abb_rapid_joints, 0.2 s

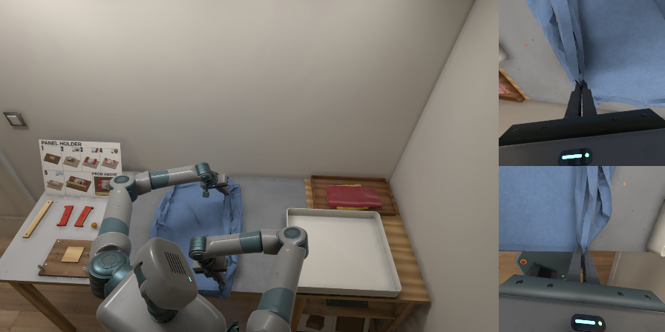R joints 80 -5 -105 115 -104 98 -84, 370 65 63, 12 -25 -96, 43 -86 28, 6. L joints 72 46 -83 85 -113 56 -111, 775 301 84, 45 -16 -88, -36 87 -34, 4. Torso joints 741. Base. Camera -122 -322 1349, 62 34 -70, 49 -87 2
T_ROB_R: MoveAbsJ [79.7,-5.3,-105.3,114.7,-103.8,97.7,-83.7], vmax, fine, tool0;
T_ROB_R: g_MoveTo 6.0;
T_ROB_L: MoveAbsJ [72.5,46.2,-83.4,85.2,-112.6,56.3,-110.6], vmax, fine, tool0;
T_ROB_L: g_MoveTo 4.1;
Set_torso [740.8];
Set_base [0.0,0.0,0.0];

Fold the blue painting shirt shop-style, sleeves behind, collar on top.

T_ROB_R: MoveAbsJ [80.3,-8.4,-107.5,112.5,-103.3,97.1,-82.4], vmax, fine, tool0;
T_ROB_R: g_MoveTo 4.1;
T_ROB_L: MoveAbsJ [69.9,48.6,-82.8,85.9,-112.2,51.7,-112.5], vmax, fine, tool0;
T_ROB_L: g_MoveTo 3.2;
Set_base [0.1,0.0,0.0];
